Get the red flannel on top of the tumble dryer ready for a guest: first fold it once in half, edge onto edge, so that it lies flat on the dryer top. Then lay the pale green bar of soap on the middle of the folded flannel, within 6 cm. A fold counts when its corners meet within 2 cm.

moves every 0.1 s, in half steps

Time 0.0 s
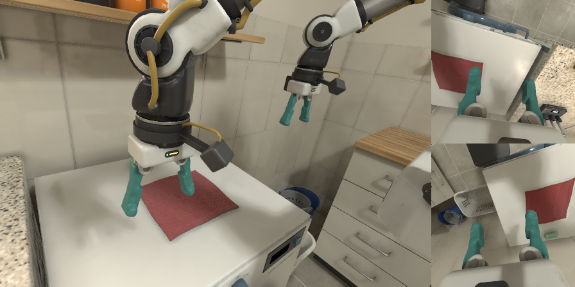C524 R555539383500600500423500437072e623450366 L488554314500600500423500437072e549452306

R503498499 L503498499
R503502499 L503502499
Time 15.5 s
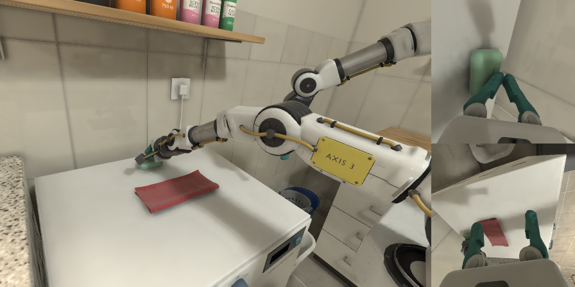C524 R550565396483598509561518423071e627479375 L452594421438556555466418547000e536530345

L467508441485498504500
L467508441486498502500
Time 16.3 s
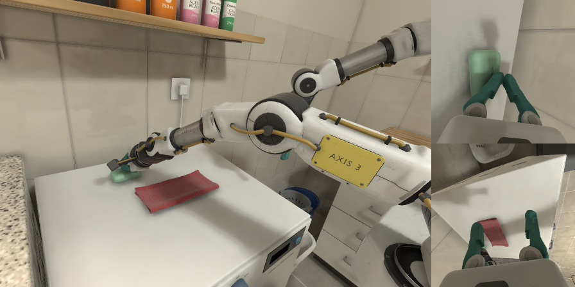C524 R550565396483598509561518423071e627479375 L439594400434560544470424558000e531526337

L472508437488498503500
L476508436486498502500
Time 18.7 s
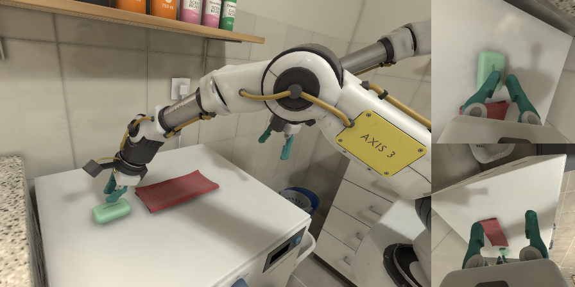C524 R550565396483598509561518423071e627479374 L447592359454589500445471579009e531508325

L513492482471478491540
L511498485477486492531
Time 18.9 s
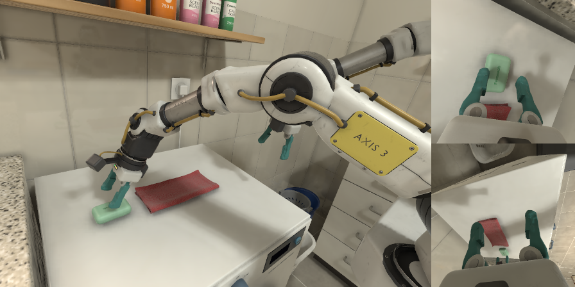C524 R549565396483598509562518423071e627479374 L449591357459590484436484575056e532511328

L507498490487492494500
hold
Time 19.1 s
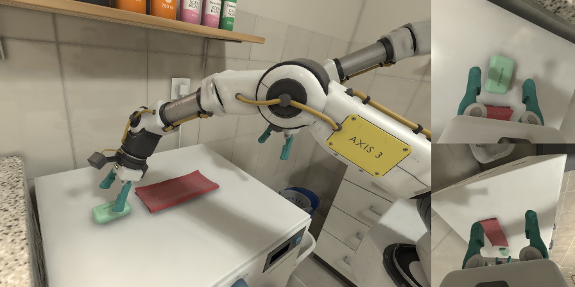C524 R549565396483598509562518423071e627479374 L449591356462590479434489574072e531513330

hold
L504498500
hold
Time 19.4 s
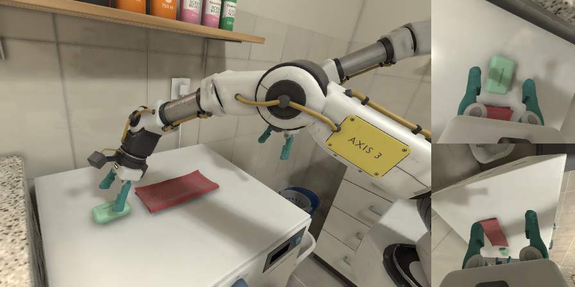C524 R549565396483598509562518423071e627479374 L449591356462590478433490574072e531513330

hold
hold
L503518499499504502500
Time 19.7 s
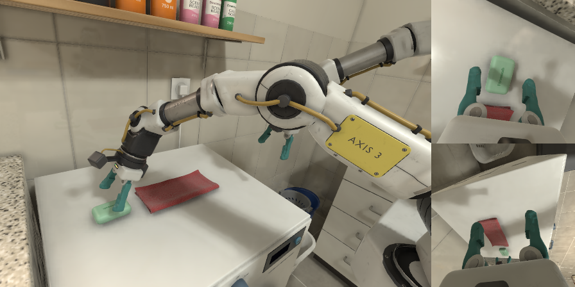C524 R549565396483598509562518423071e627479374 L449591356462590478433490574072e531513330

L502538501499508502500
L503548499
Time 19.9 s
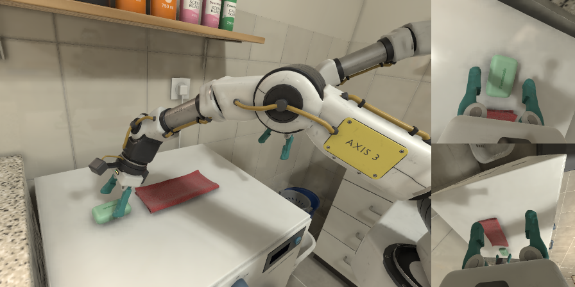C524 R549565396483598509562518423071e627479374 L449596356461590479436490576072e531514330

L500540500
L503524499
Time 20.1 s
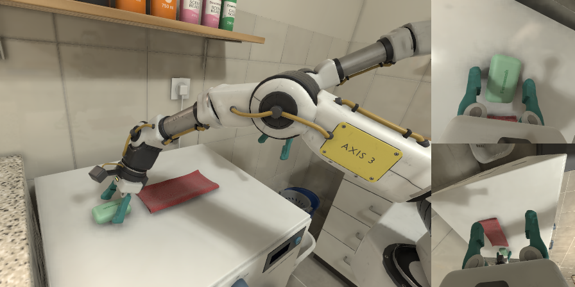C524 R549565396483598509562518423071e627479374 L449600356461590479436490576072e530517331

hold
L503498499
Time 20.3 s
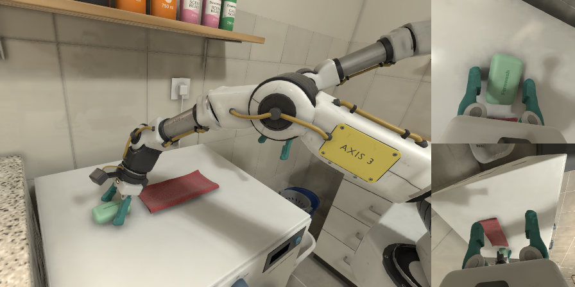C524 R549565396483598509562518423071e627479374 L449601356461590479436490576072e530517331

L503498499500500500460
L503498499500500500460
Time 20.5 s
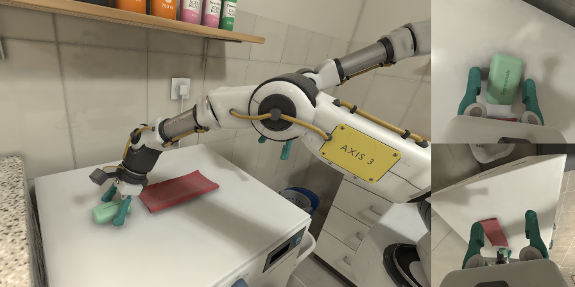C524 R549565396483598509562518423071e627479374 L449601356461590479436490576072e530518331

L503496499500500500460
hold
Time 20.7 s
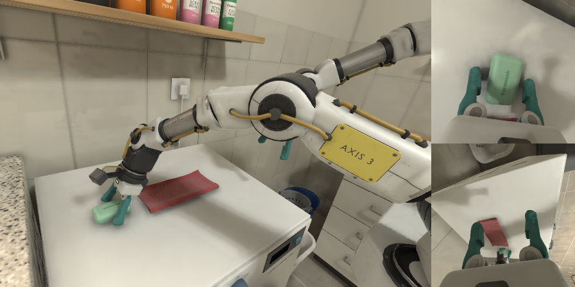C524 R549565396483598509562518423071e627479374 L449601356461590479436490576064e530518331

hold
L503498499500500500460
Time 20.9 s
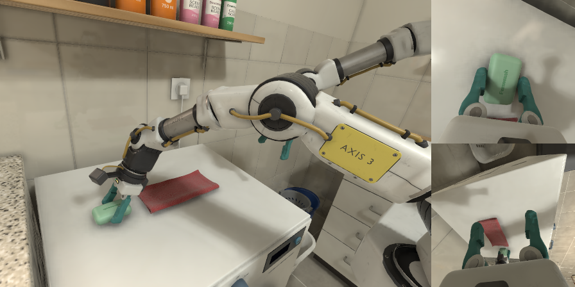C524 R549565396483598509562518423071e627479374 L449601356461590479436490576052e530518331

L503498499499500502490
L503498499499500502490
